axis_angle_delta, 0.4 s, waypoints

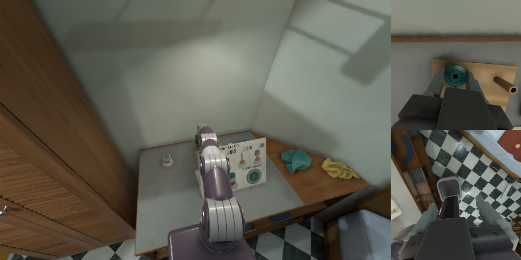R 312 -155 380, 0 0 -100, 0 -100 0, 94. L 166 789 28, 5 24 -97, 98 -18 0, 51. Base. Head 77 43. Camera -41 84 873, 16 71 -68, 98 -22 0

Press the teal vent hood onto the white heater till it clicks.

right position: 0.0 0.0 0.0; rotation: 0.98 -0.21 -0.01 0.1
left position: -0.7 -0.2 1.3; rotation: 0.56 -0.10 -0.82 0.6; gripper: 3.1
base: 0.0 0.0 0.0
